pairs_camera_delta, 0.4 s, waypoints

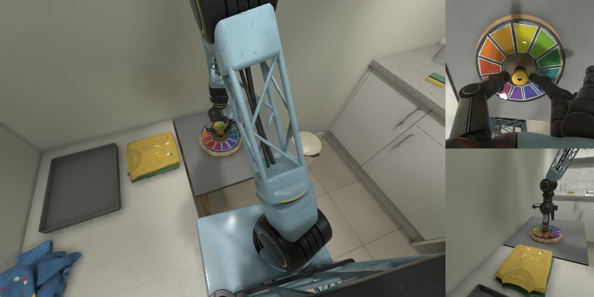R -12 -92 967, -1 56 83, 92 -33 23, 39, tips 0 -33 176, 30 124 157, 0 30 178, -30 124 157. Camera 825, 0 -56 -83

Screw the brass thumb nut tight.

position x=+0 y=+1 z=+0 rotation rx=+0.1 ry=-19.0 rz=-28.1 grip=+1 thumb thumb_x=+0 thumb_y=+0 thumb_z=+0 index index_x=+0 index_y=+0 index_z=+0 middle middle_x=+0 middle_y=-1 middle_z=+0 ring ring_x=+0 ring_y=+0 ring_z=+0
